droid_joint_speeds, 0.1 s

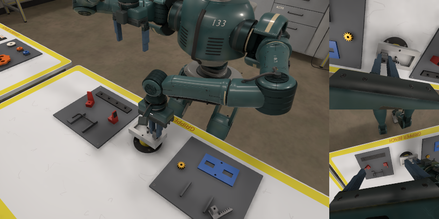R joints 101 43 -61 122 -62 116 -93, 313 -162 1109, 0 0 -100, 0 100 0, 110. L joints 94 20 -101 98 -88 80 -102, 430 34 883, 0 0 -100, 0 -100 0, 16. Torso joints 351. Base. Camera 825 345 1459, -60 -42 -68, -59 80 3

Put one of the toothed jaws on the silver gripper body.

[0.00, 0.00, 0.00, 0.00, 0.00, 0.00, 0.00, 0.00, -0.02, 0.00, -0.01, 0.00, -0.02, -0.01, 0.00, 1.00, 0.000, 0.000, 0.000, 0.00]
